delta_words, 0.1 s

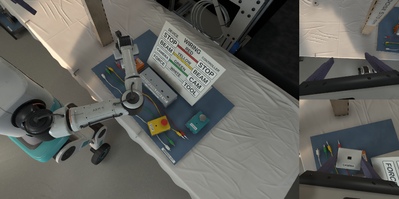R -138 866 586, -10 95 28, 95 0 32, 85. L -634 612 739, 16 96 24, 83 0 -56, 128. Base. Camera 976, 0 93 36, 100 0 0

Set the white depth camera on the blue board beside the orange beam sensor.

R left 9 down 2 away 53 tipaway 1 ccw 2 close 10 L right 0 tipaway 0 B500500500
